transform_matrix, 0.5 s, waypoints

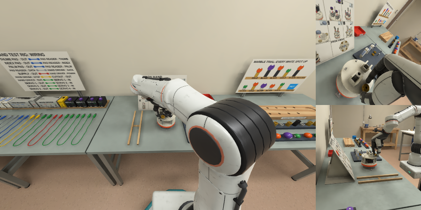R 547 129 116, 0 1 -100, 28 -96 -1, 15, tips 22 41 176, 22 92 178, 9 62 103, -14 57 90, -30 54 82. Base. Camera 27 158 620, 78 1 -62, 1 -100 0
matrix: 0.961 0.278 0.000 0.547 0.278 -0.961 0.011 0.129 0.003 -0.011 -1.000 0.116; gripper: 0.015; thumb: 0.022 0.041 0.176; index: 0.022 0.092 0.178; middle: 0.009 0.062 0.103; ring: -0.014 0.057 0.090; little: -0.030 0.054 0.082
base: 0.000 0.000 0.000

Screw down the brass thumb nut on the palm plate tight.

matrix: 0.961 0.278 0.000 0.552 0.278 -0.961 0.002 0.140 0.000 -0.002 -1.000 0.116; gripper: 0.007; thumb: 0.022 0.047 0.175; index: 0.023 0.084 0.176; middle: 0.009 0.062 0.104; ring: -0.014 0.057 0.093; little: -0.030 0.055 0.084
